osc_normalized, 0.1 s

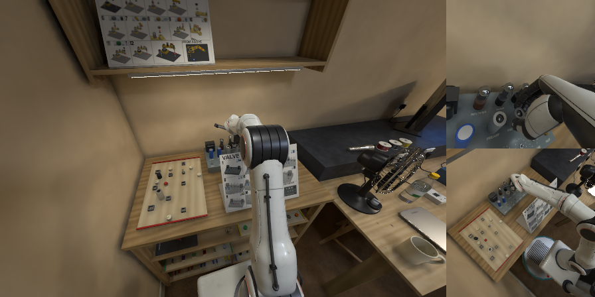R 796 -177 940, 11 1 -99, 72 -69 7, 23, tips 21 44 177, 34 87 178, 8 89 178, -15 61 79, -31 60 72. Base. Camera 26 132 1545, 76 -21 -61, -27 -96 0

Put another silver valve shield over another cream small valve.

[-0.004, 0.002, -0.001, 0.000, 0.000, 0.000, 0.88, -0.014, -0.099, 0.038, 0.008, 0.057, 0.024, 0.000, 0.041, 0.015, 0.000, 0.000, 0.000, 0.000, 0.000, 0.000, 0.000, 0.000, 0.000]
